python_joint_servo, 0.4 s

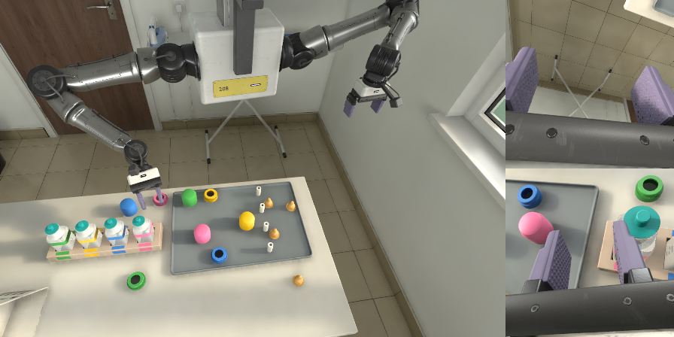R joints 55 90 -94 135 -17 -38 97, 409 -376 157, 87 14 -48, 16 -99 1, 44. L joints -16 116 26 130 115 -81 47, 355 346 370, 0 0 -100, 0 -100 0, 94. Torso joints 343. Base. Camera 984 -249 940, -62 22 -76, 28 96 5
right.servo_j([0.954, 1.568, -1.644, 2.357, -0.298, -0.668, 1.696])
right.gripper.move(0.044)
left.servo_j([-0.277, 2.025, 0.460, 2.266, 2.002, -1.406, 0.828])
left.gripper.move(0.094)
torso.move(0.343)
base.move(0.000, 0.000, 0.000)

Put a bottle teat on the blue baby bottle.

right.servo_j([1.191, 1.285, -1.752, 2.385, 0.341, -0.769, 1.116])
left.servo_j([-0.275, 2.024, 0.460, 2.265, 2.003, -1.409, 0.826])
